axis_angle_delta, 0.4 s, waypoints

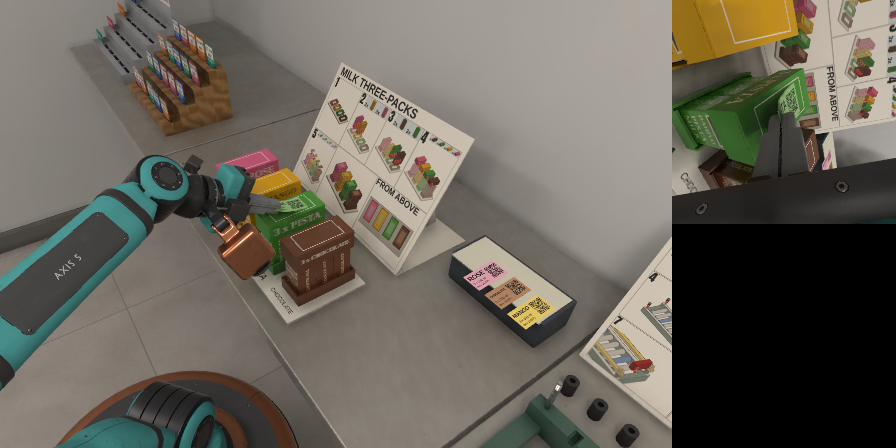R 359 93 152, 86 3 -51, 51 2 86, 0. Base. Camera 80 -555 694, 42 64 -64, 84 -54 0

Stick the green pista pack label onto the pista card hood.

position: 0.6 0.0 0.2; rotation: -0.96 -0.02 0.27 0.1; gripper: 0.0
base: 0.0 0.0 0.0
